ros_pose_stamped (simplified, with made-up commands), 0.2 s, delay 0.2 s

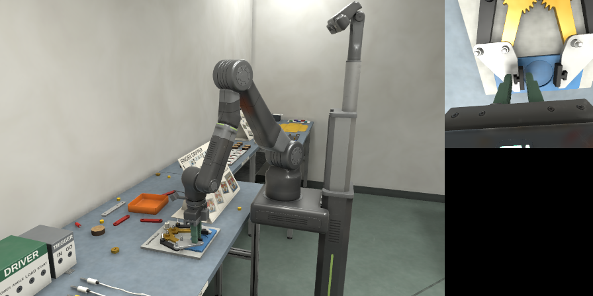R 315 326 40, 0 0 -100, 1 -100 0, 23. Base. Camera -121 1335 644, 31 -92 -24, -95 -32 0
pose: {position: {x: 0.3153, y: 0.3256, z: 0.0404}, orientation: {x: 1.000, y: 0.004, z: 0.000, w: 0.002}}
gripper: {position: 0.0233}
base: {forward: 0.0000, left: 0.0000, turn_left: 0.000}

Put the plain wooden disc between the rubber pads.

pose: {position: {x: 0.3264, y: 0.3266, z: 0.0600}, orientation: {x: 1.000, y: 0.006, z: 0.000, w: 0.002}}
gripper: {position: 0.0533}
